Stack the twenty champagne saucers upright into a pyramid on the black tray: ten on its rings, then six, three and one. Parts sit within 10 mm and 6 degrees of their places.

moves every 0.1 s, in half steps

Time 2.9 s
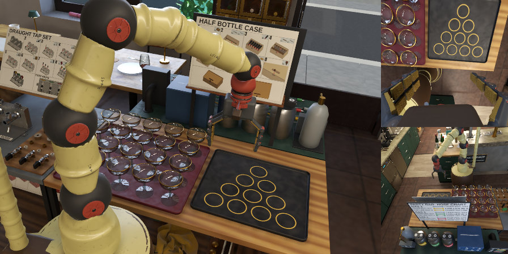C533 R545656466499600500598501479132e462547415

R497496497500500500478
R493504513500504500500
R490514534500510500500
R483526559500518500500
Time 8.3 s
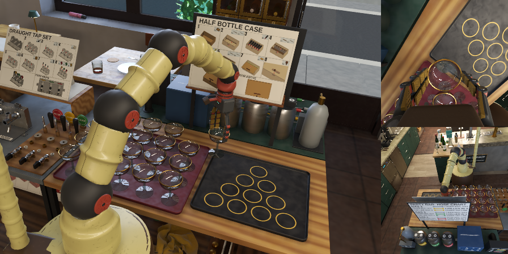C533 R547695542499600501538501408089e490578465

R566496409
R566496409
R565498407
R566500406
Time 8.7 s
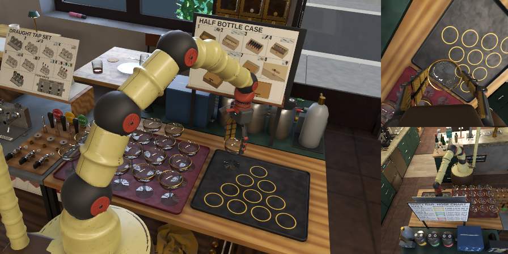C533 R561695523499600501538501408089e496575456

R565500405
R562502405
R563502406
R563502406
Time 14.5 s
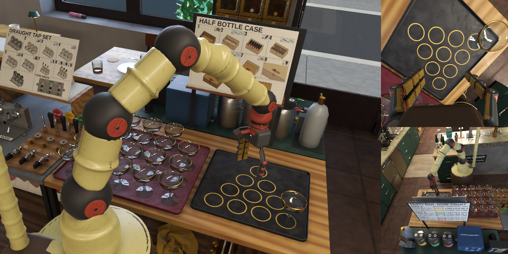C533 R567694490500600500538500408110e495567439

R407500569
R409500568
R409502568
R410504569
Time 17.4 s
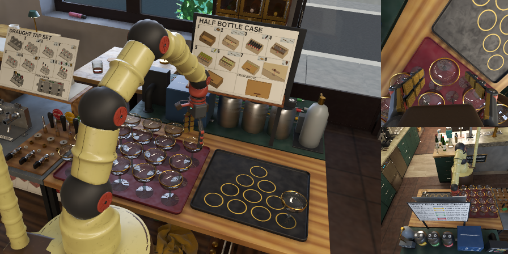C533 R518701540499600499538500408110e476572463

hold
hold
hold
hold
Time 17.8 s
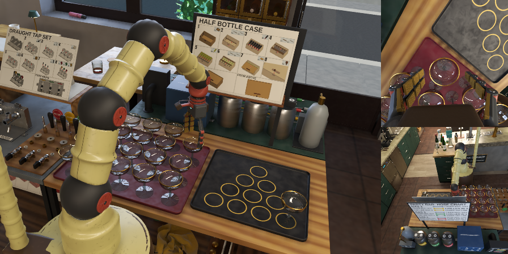C533 R517701540500600500538500408110e476572463

R497512497
R496524496500500500490
R496526496
R499516499500500500478
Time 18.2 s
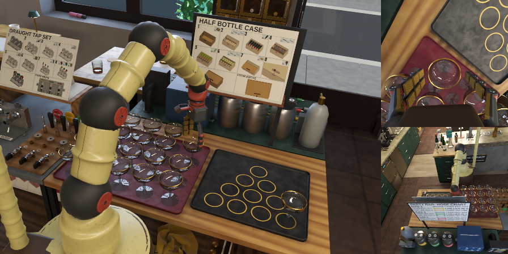C533 R517705540499600499538500408110e477573465

R498508496
R498504496
hold
hold
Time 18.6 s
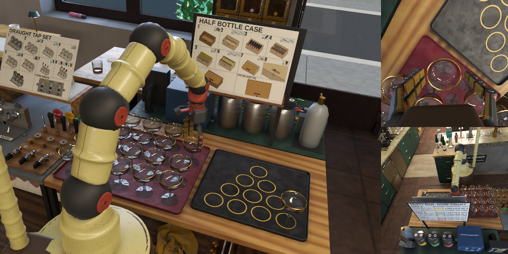C533 R517707539499600499538500408106e477574465

R499496499500500500475
hold
hold
hold
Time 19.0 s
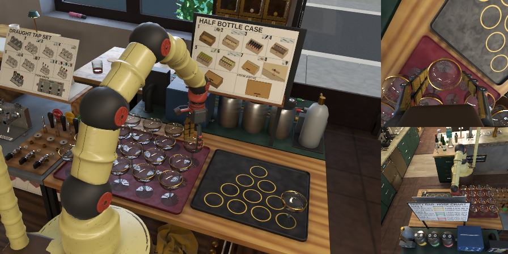C533 R517707540499600499538500408090e477574465

hold
hold
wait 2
R511478491500496500500
R526458481500490500500
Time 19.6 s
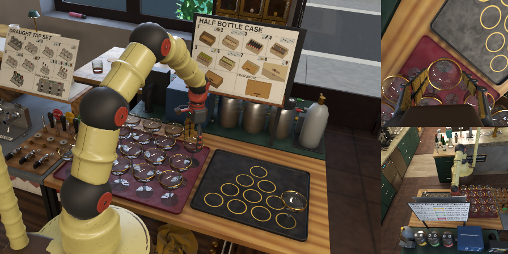C533 R518706539499600499539499408089e477573465

R544448470501486499500
R558452459500486500500
R573462451500484500500
R586474443500484500500
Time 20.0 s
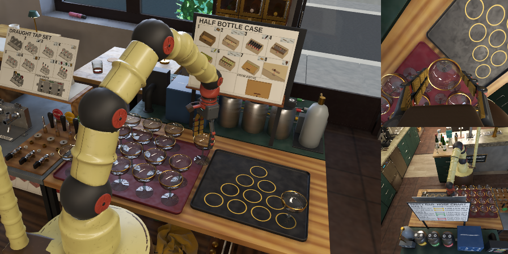C533 R530696531499600500549500413089e481570458

R593486439499482499500
R594492438499482499500
R594496438499482499500
R594498438500480497500
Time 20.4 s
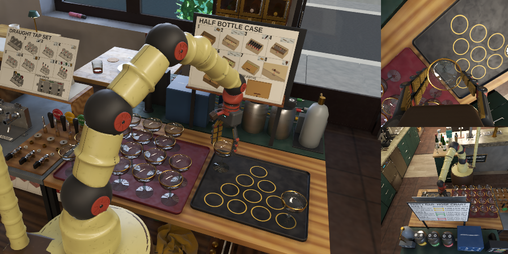C533 R550695519498600500560501420089e490571453

R593500436500480497500
R593504436500480497500
R594504438500482497500
R594506438499482499500
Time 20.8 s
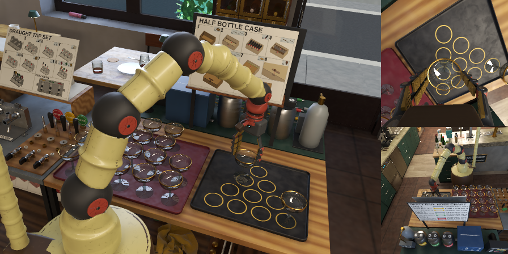C533 R569697508499600500570501429089e500574449

R593508436499482499500
R590510439500482497500
R584510442500484497500
R576508448500486497500
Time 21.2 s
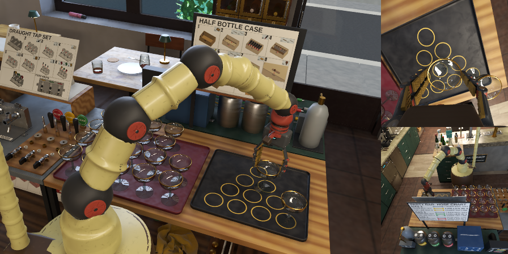C533 R591700494498600500580501440089e512581445

R560508460500486497500
R541508470500490497500
R519502485500494497500
hold
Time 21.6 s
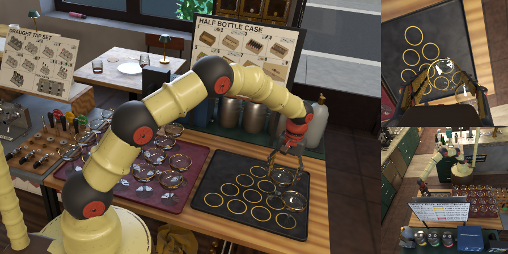C533 R601702487499600500584501446089e518585443

R496494499
hold
hold
hold
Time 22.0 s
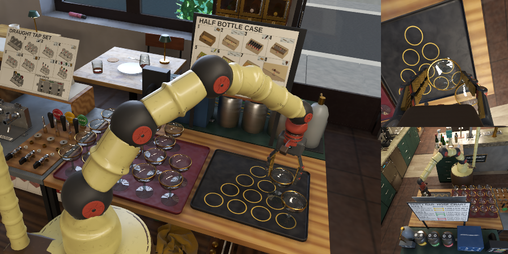C533 R601702487500600500585500447089e518585443

R498506490
R499514483
R499516483
R500510489500500500500
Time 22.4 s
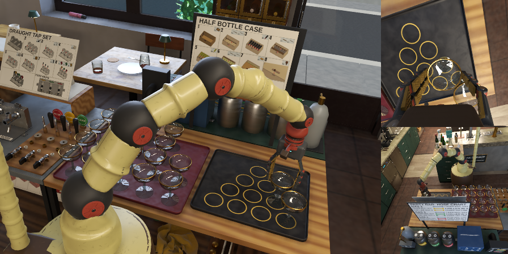C533 R602705485500600500584500446089e519586442

R497506494
R497502497
R496498499
hold
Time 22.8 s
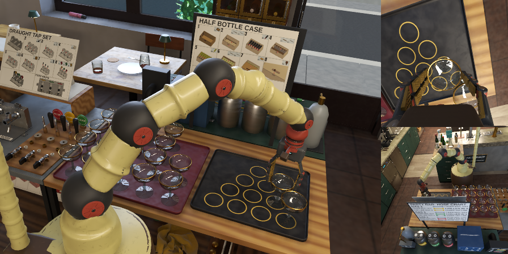C533 R602707484500600500584500446089e519586442

hold
R497498497500500500514
R497498497500500500511
hold
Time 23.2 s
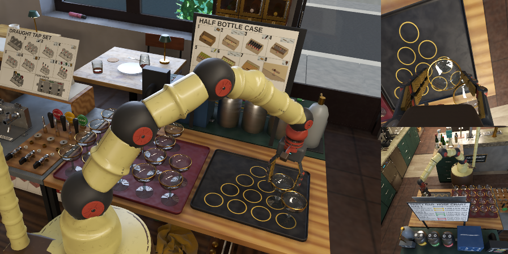C533 R602707484500600500584500446090e519586442

hold
hold
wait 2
R497496500
hold
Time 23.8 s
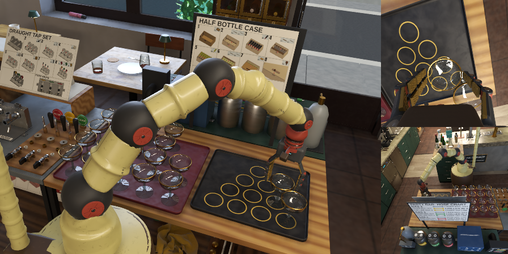C533 R601707484500600500584500446100e519587442

hold
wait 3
R496494496
hold
R496496499
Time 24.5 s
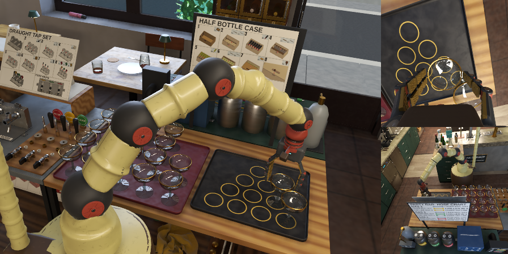C533 R601707484500600500584500446100e519586442

hold
hold
R494476500500502500500
R486456503500506500510
